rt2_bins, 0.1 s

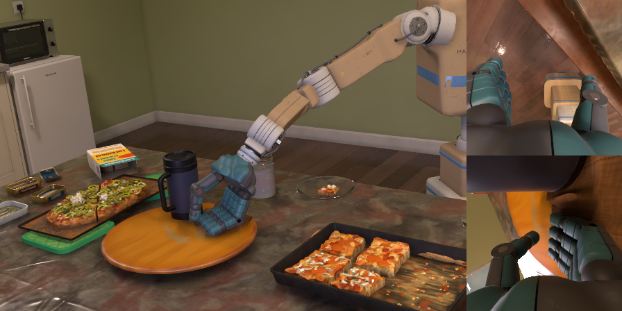R 434 -956 76, 18 -69 -70, -17 68 -72, 19, tips 0 -24 180, 43 21 184, 14 21 184, -14 21 184, -43 21 184. L 652 241 94, -2 0 -100, 0 -100 0, 156, tips 0 97 180, 43 -93 183, 14 -93 183, -14 -93 183, -43 -93 183. Camera 1952 -1021 728, -95 10 -31, 13 99 -9

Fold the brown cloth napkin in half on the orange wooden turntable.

0 128 128 127 128 128 128 222 128 128 128 128 128 128 128 128 128 128 128 128 128 128 128 128 128 128 128 128 128 0 128 128 128 128 128 128 128 128 128 128 128 128 128 128 128
